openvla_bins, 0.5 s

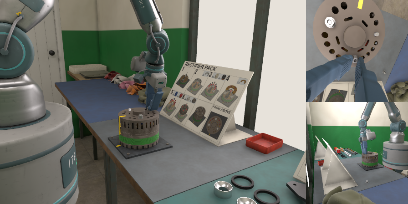R -9 15 919, -10 87 49, -40 -49 78, 12. Camera 399, 0 -96 -27

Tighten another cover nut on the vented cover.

131 128 127 128 196 148 26
